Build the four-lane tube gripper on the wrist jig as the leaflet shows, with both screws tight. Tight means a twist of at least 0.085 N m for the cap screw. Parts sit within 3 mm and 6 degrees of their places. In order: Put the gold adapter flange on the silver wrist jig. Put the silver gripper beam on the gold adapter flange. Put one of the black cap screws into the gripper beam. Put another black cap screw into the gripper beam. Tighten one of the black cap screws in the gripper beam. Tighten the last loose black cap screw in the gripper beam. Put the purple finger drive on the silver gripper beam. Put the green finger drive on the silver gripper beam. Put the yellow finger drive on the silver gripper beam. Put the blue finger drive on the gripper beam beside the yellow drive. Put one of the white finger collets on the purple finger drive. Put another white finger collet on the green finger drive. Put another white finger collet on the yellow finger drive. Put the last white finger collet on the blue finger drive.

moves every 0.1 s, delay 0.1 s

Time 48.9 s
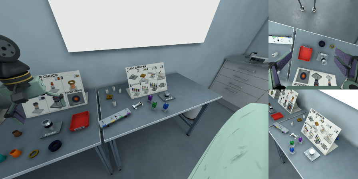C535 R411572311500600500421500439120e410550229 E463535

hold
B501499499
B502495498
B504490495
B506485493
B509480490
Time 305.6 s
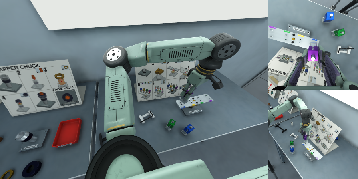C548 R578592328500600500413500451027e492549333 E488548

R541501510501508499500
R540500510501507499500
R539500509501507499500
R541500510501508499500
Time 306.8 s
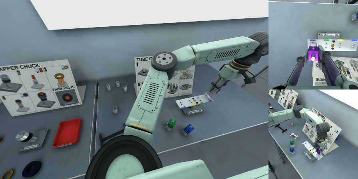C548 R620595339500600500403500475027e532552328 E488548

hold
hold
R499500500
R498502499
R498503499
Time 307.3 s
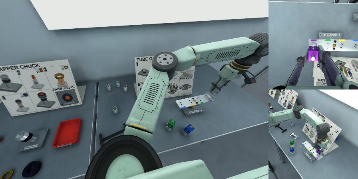C548 R620595339500600500403500475027e532552328 E488548

R499504500
R500505500
R500505500
R500504500
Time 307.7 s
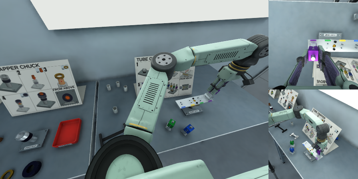C548 R620597339500600500403500475027e532553328 E488548

R500504500
R500505500
R500505500
R500504500
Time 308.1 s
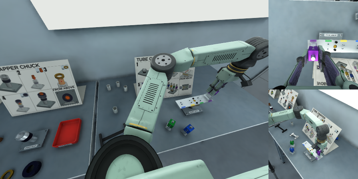C548 R620599339500600500403500475027e531554329 E488548

R500504500
R500504500
R500500500
hold
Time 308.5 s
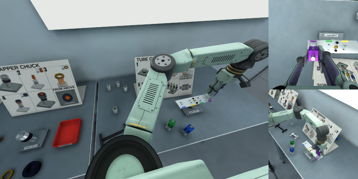C548 R620600339500600500403500475027e531555329 E488548

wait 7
R500501500
hold
R500502499
hold
R500503499
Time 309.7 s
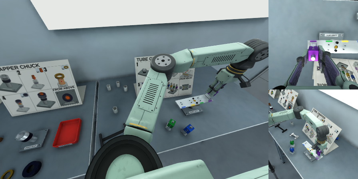C548 R620600339500600500403500475027e531555329 E488548

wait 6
R499503500499500500518
R499502500
R500501500
R501498499
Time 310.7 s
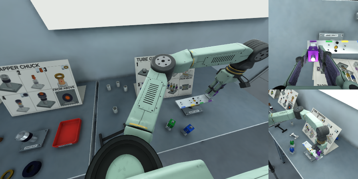C548 R620601339500600500403500475035e531555329 E488548

hold
R500499500
hold
R500499500
R500499500
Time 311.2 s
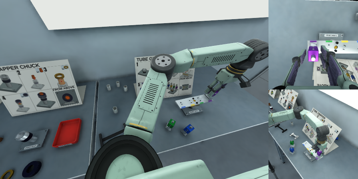C548 R620600338500600500403500475045e531555329 E488548

hold
hold
R501492498501500500500
R502483493
R504475483
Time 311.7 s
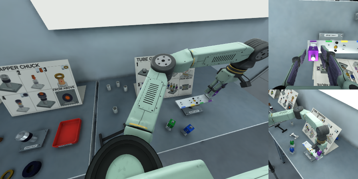C548 R620599338500600500403500475045e532554329 E488548

R504474474500501500500
R494481471500505500500
R482491471500509500500
R471497474500512500500
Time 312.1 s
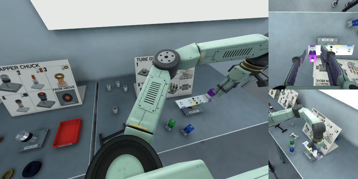C548 R619589327501600501402501480045e530548328 E488548

R465499475499513500500
R463502479499514501500
R462505482499515501500
R463507484499515501500
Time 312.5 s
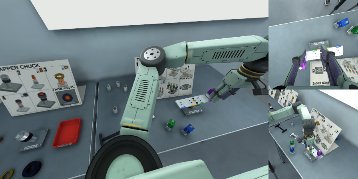C548 R607589318501600501400501496045e519548331 E488548

R462508484499516501500
R461510485499516501500
R461511486500516501500e465503504
R461512486500515501500e463497500
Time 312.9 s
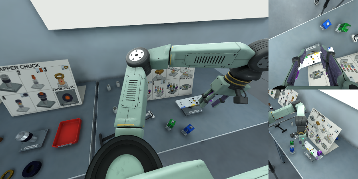C548 R591592311501600501402501519045e506551334 E488548

R462513486499515501500
R462513486499515501500
R462513487499515501500
R463514488499513500500
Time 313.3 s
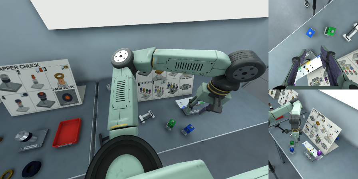C548 R575597304501600501409500540045e491553334 E488548

R463515488499511500500e464503495
R468514490500508501500e466492491
R473512492500506501500
R480510495499504501500
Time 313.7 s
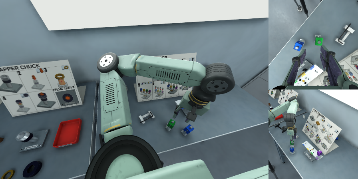C548 R560604299501600501416500555045e476555332 E488548

R487506497499503501500
R494504498
hold
R500500500
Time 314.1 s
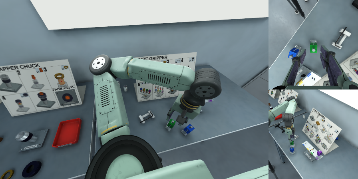C548 R554606297500600501419500559045e471557330 E488548

hold
R500501500
R500506501
R499512502
R499518502
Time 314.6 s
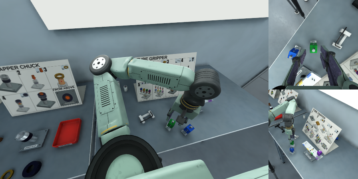C548 R554607298500600500419500559045e471558330 E488548

R499521501
R500520500
R500516500
R500512500
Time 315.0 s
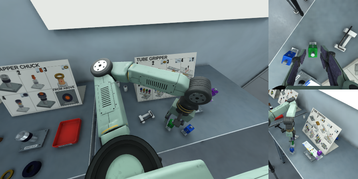C548 R553615298500600500419500559045e470562331 E488548

R500507500
R500504500
hold
hold
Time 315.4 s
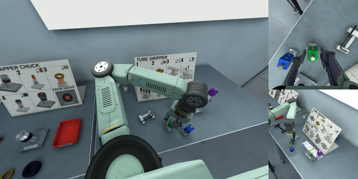C548 R553619298500600500419500559045e470563331 E488548

hold
R500500500500500499460
R500500500500500500460
R500500500500500500460
R500500500500500500464
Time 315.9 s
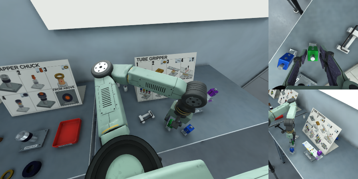C548 R553619298500600500419500559036e470564331 E488548

R500500500
hold
hold
hold
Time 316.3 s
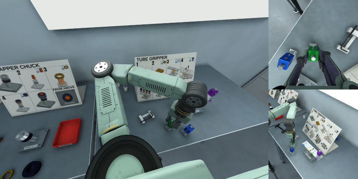C548 R553619298500600500419500559027e470564331 E488548

hold
hold
R500491500500499500500
R500480500500498500500
R500469501500497500500
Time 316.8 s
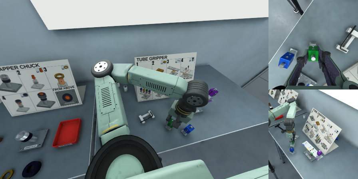C548 R553616298500600500418500558027e470563331 E488548

R501463502499496500500
R505459504499493500500
R510461508500490500500
R517469514500488500500
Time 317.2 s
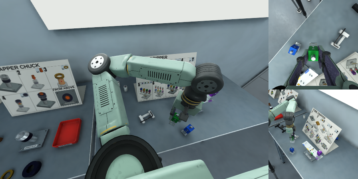C548 R555601299501600500414501551027e470556330 E488548

R522480518500486500500
R527489523500485500500
R532493526500485500500
R534496526501484500500
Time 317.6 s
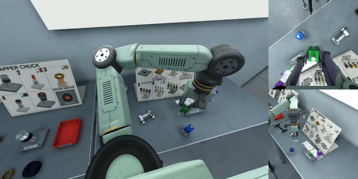C548 R565593308500600499405500532027e477548330 E488548

R534499525501485499500
R534500525501485499500
R534501524501485499500
R535500523501485500500
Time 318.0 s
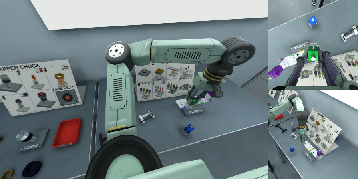C548 R581592320500600499400500507027e492544331 E488548

R535500523501485500500
R535500523501484499500
R534501521501485499500
R531502517501488499500
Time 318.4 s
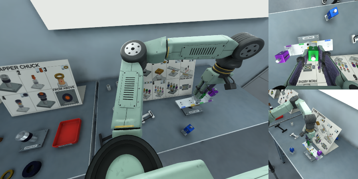C548 R596592330500600500401500484027e506543331 E488548

R526504513501492499500
R519505509501495499500
R513505505500497500500
R507503502
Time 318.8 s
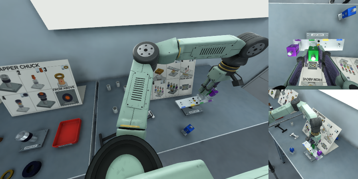C548 R604594334500600500403500476027e514544330 E488548

hold
hold
hold
hold
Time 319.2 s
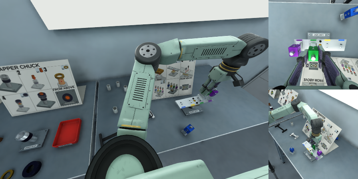C548 R605594335500600500403500475027e515545330 E488548

R500502499
R499504499
R499505499
R499505500
R500505500
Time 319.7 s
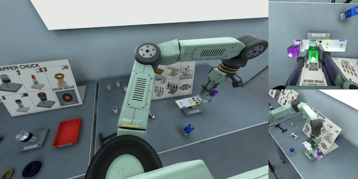C548 R605596334500600500403500475027e515545331 E488548

R500505500
R500504500
R500504500
R500504500
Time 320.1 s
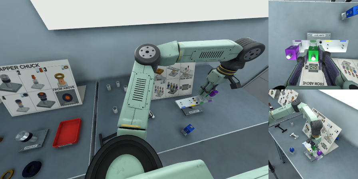C548 R604598334500600500403500475027e515546331 E488548

R500505500
R500505500
R500504500
R500505500
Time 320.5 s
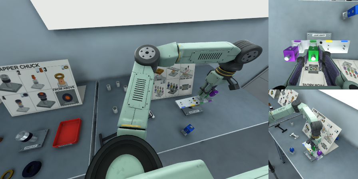C548 R605600334500600500403500475027e515547331 E488548

R500506500
R500500500
hold
hold
hold
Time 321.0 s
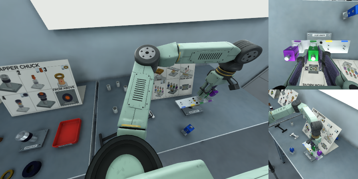C548 R605600335500600500403500475027e515547331 E488548

hold
hold
R500500500500500500516
hold
hold
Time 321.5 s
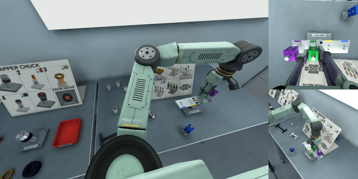C548 R605600334500600500403500475034e515547331 E488548

hold
hold
R500499499
hold
hold
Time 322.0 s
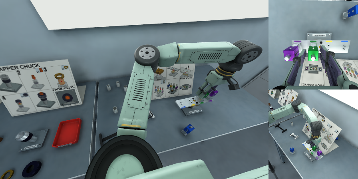C548 R605600334500600500403500475043e515547331 E488548

hold
hold
R499491500
R498480500500499499500
R493470498500498499500
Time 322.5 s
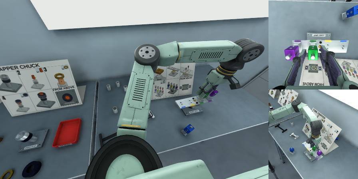C548 R604597334500600500403500475043e515547331 E488548

R486468496500496500500
R474477492500492500500
R463488489500489500500
R455496488500487500500
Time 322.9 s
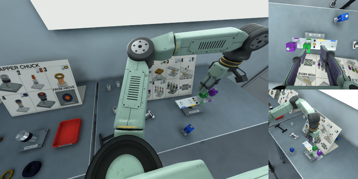C548 R594586331501600501406501465043e504539329 E488548

R453499489499486501500e457506503
R455501490499486501500
R455503491499486501500
R454503490499486501500
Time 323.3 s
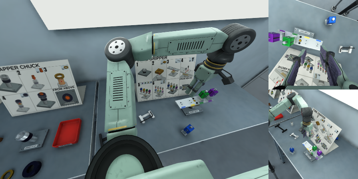C548 R577586327501600501414501449043e490541329 E488548

R454503491499486501500e455503490
R455504492500486500500
R455505493499486500500
R454505494499485501500
